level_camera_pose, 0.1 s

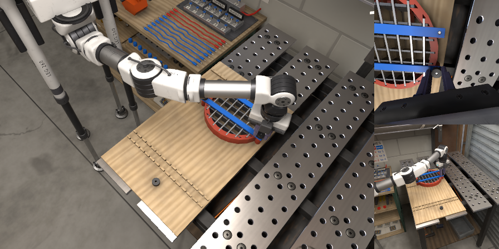R 246 794 448, -1 100 0, 91 1 -41, 24. Base. Camera 859, 1 85 52, 100 -1 0
R562698362499600500591501459024 B500500500

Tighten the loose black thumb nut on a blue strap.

R562698362499600500559500419000
